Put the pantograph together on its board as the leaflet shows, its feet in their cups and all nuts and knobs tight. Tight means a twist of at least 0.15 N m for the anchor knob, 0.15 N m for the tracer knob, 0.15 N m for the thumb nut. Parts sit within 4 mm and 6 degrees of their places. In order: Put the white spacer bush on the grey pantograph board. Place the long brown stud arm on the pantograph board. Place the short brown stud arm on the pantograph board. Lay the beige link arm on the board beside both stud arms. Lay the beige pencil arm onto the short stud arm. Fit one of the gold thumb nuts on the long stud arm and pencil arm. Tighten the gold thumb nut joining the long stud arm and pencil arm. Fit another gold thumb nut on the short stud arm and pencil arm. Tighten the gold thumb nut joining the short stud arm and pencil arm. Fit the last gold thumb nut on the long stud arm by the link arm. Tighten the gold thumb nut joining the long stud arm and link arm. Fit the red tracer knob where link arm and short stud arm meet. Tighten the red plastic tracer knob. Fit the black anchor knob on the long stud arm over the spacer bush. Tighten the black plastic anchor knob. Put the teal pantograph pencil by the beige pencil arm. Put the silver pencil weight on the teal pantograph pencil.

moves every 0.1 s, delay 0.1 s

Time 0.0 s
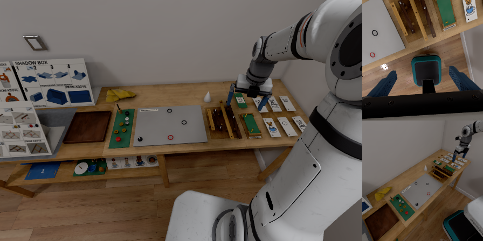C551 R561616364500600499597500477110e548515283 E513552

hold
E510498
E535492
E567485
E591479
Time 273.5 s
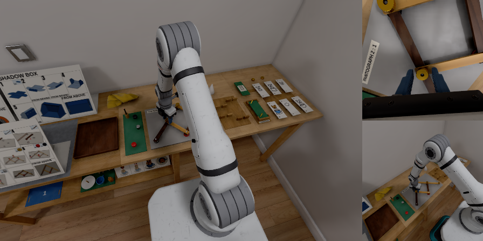C552 R478688395501600499579499438038e497551349 E486553

R500499500501440500500
R500500500501440500500
R500500500500439500500
R499500500500439499500
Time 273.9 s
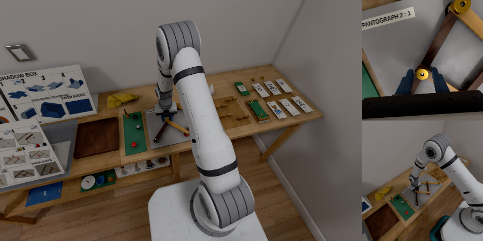C552 R479688394501600501597499523038e498551349 E486553

R499499500500447499500
R500499500500469500500
hold
R501500500500499500500
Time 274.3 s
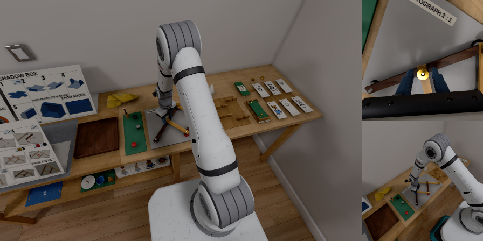C552 R479687394500600501567499575038e498551349 E486553

hold
R499500500500500500500
hold
R500500500
hold
R500500499500500500494
hold
R500499500
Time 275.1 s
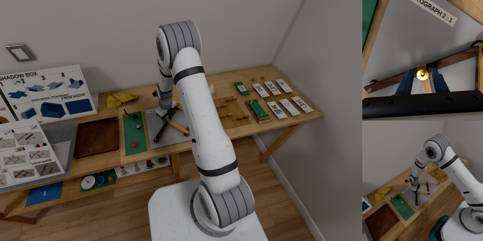C552 R479688394500600501566499575038e498551349 E486553

hold
R501500500500500500494
R500500500
R500500500500500500494
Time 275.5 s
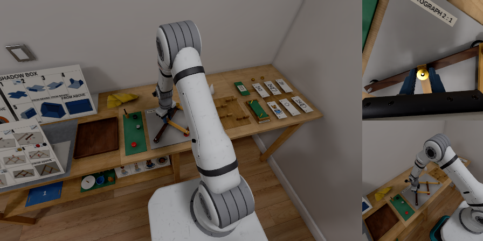C552 R479687394500600501566499575026e498551349 E486553

hold
hold
hold
R500500500500500500494
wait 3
R500500500500505500500
R500500500500520500500
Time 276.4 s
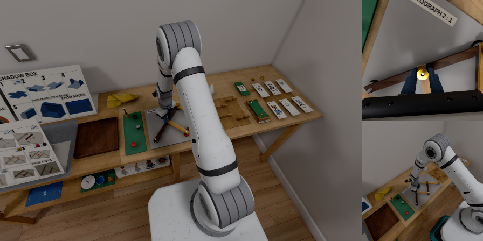C552 R479688394500600501566499575024e498551349 E486553

R500500500500534500500
R500500500500539500500
R500500500500540500500
R500500500500540500500
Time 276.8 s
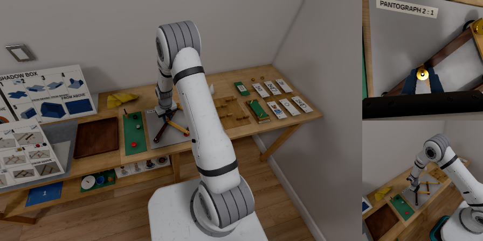C552 R479688394501600501591499542024e498551349 E486553

R500500500500540500500
R500500500500541500500
R500500500500541500500
R500500500500540500500
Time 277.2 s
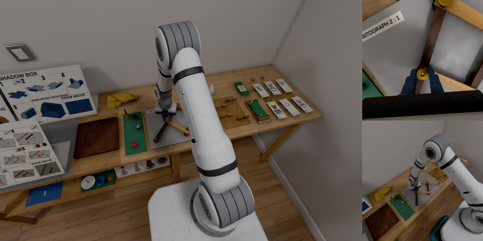C552 R478688395501600500599499483024e497551349 E486553

R500500500500540500500
R500500500500541500500
R500500500500541500500
R500500500500540500500
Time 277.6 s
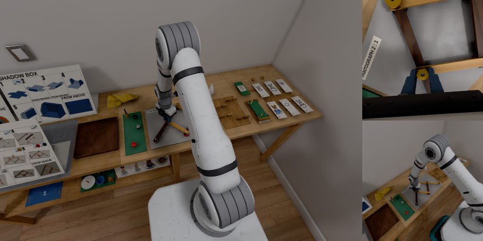C552 R478688395501600499572499430024e497551349 E486553

R501500500500540500500
R501500500500540500500
R500500500500540500500
R500500500500541500500
